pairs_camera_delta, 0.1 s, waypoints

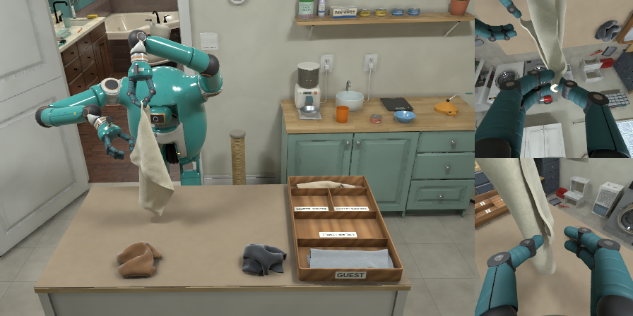R -420 -23 1642, 66 67 -34, -69 37 -62, 30, tips 0 -24 145, 12 23 147, -12 23 146. L -339 -193 1547, 7 100 -7, 98 -9 -19, 0, tips 0 8 144, 12 -7 144, -12 -7 144. Base. Camera 1878, -3 -87 -48

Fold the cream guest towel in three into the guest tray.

R: position x=+9 y=+9 z=-5 rotation rx=-0.1 ry=+0.1 rz=+0.0 grip=-1 thumb thumb_x=+0 thumb_y=-1 thumb_z=+1 index index_x=+0 index_y=+0 index_z=+0 middle middle_x=+0 middle_y=-1 middle_z=+0 | L: position x=+0 y=+0 z=-1 rotation rx=-0.1 ry=+0.6 rz=+0.1 thumb thumb_x=+0 thumb_y=-18 thumb_z=-10 index index_x=+0 index_y=+13 index_z=-6 middle middle_x=+0 middle_y=+13 middle_z=-7 | base forward=+0 left=+0 turn_left=+0.0
